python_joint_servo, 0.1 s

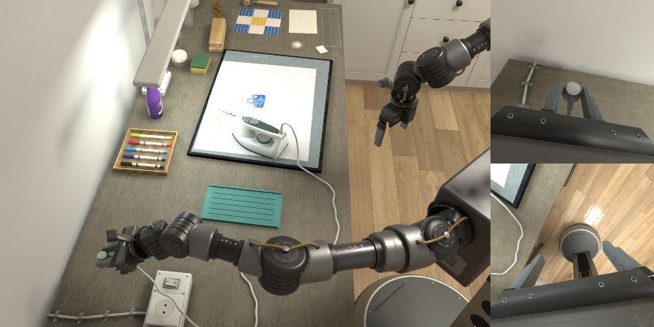R joints 151 -3 -119 109 -36 48 -151, 387 10 177, 0 0 -100, 0 -100 0, 110. L joints 115 69 -120 45 -40 -7 -72, 593 883 113, 59 55 -58, 68 -73 0, 34. Torso joints 592. Camera -134 983 1200, 52 -41 -75, -62 -78 -1
right.servo_j([2.642, -0.047, -2.086, 1.903, -0.631, 0.835, -2.633])
right.gripper.move(0.110)
left.servo_j([2.005, 1.202, -2.097, 0.787, -0.696, -0.118, -1.250])
left.gripper.move(0.034)
torso.move(0.592)

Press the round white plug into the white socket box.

left.servo_j([2.201, 1.341, -2.074, 1.015, -0.840, -0.285, -1.294])
left.gripper.move(0.024)
